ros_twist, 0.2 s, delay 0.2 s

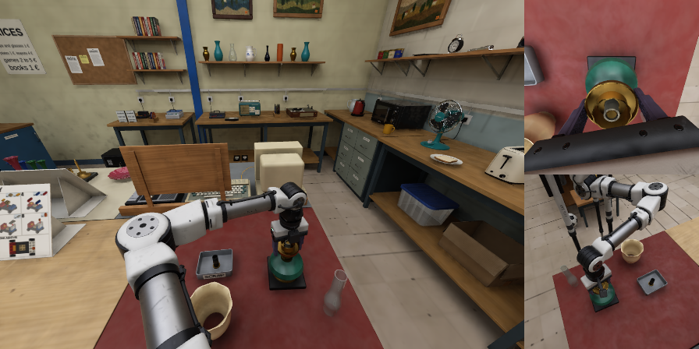R 690 -146 953, 0 0 -100, 17 -99 0, 77. Base. Camera 260 -10 1494, 87 -10 -49, -11 -99 0

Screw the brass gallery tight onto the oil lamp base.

twist: {linear: {x: 0.000, y: 0.000, z: 0.000}, angular: {x: 0.00, y: 0.00, z: -0.77}}
gripper: {position: 0.067}
cmd_vel: {linear: {x: 0.000, y: 0.000}, angular: {z: 0.00}}
